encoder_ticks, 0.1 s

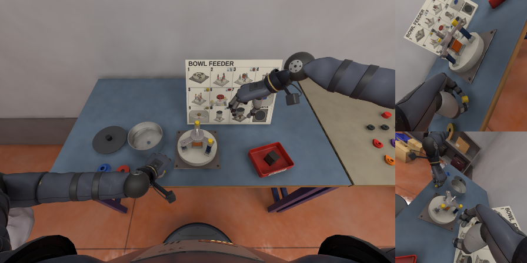R joints 89 52 -100 97 115 -51 -47, 522 -163 218, 0 1 -100, 17 99 1, 31, tips 15 24 125, 23 70 125, 7 70 125, -10 40 66, -21 39 59. L joints 41 49 -95 124 -4 -67 66, 385 143 26, 15 18 -97, -89 45 -5, 5, tips 16 -32 125, 16 -60 126, 7 -43 69, -10 -41 61, -22 -40 55. Torso joints 797. Base. Head 0 55. Camera 122 0 678, 57 0 -82, 0 -100 0
3059,2637,911,3148,3355,1473,1515,31,15,24,125,23,70,125,7,70,125,-10,40,66,-21,39,59,2520,2610,966,3461,1998,1283,2801,5,16,-32,125,16,-60,126,7,-43,69,-10,-41,61,-22,-40,55,797,0,0,2048,2047,2673

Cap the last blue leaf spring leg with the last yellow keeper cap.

3059,2637,911,3148,3355,1473,1514,31,16,24,125,23,69,125,7,70,125,-10,40,66,-21,39,59,2517,2555,942,3451,1953,1169,2744,0,17,-38,123,17,-54,124,6,-43,69,-10,-42,60,-21,-40,55,797,0,0,2048,2047,2673
